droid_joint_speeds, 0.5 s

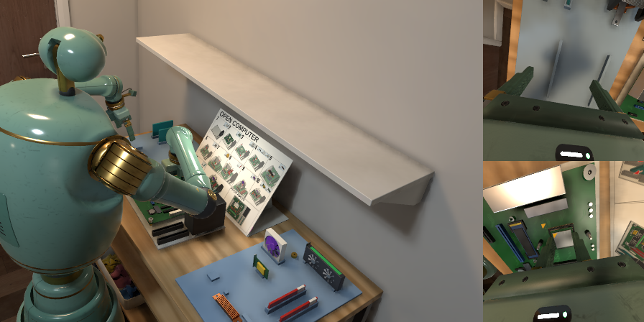R joints 55 10 -62 93 97 -135 42, 445 -20 46, 0 0 -100, 96 -28 0, 33. L joints 50 64 -45 118 96 -104 67, 468 320 123, 25 -4 -97, -17 -98 0, 110. Torso joints 299. Base. Camera -404 -942 964, 68 51 -53, 66 -75 11

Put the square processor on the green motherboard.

[-0.02, 0.00, 0.01, -0.02, -0.04, 0.02, -0.04, 0.75, 0.00, 0.00, 0.00, 0.00, 0.00, 0.00, 0.00, 0.00, 0.000, 0.000, 0.000, 0.000]
